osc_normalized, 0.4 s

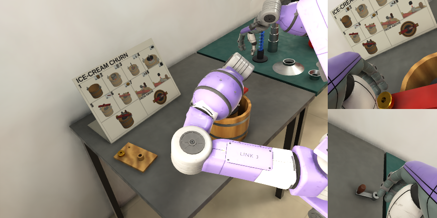R 661 -269 961, 0 0 -100, 97 -26 0, 47, tips 15 16 124, 24 77 125, 7 78 125, -10 40 66. L 517 143 944, 0 0 -100, -93 -37 0, 40, tips 15 -19 125, 23 -74 126, 6 -74 126, -10 -40 66. Base. Camera -19 678 1557, 66 -44 -61, -64 -76 -14

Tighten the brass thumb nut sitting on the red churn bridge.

[0.000, 0.000, 0.000, 0.000, 0.000, 0.000, 0.02, 0.000, 0.000, 0.000, 0.000, 0.000, 0.000, 0.000, 0.000, 0.000, 0.000, 0.000, 0.000, 0.000, 0.000, 0.001, 0.000, 0.001, 0.005, 0.35, 0.000, -0.041, 0.000, 0.000, 0.043, 0.000, 0.000, 0.037, 0.000, 0.000, 0.000, 0.000, 0.000, 0.000, 0.000]
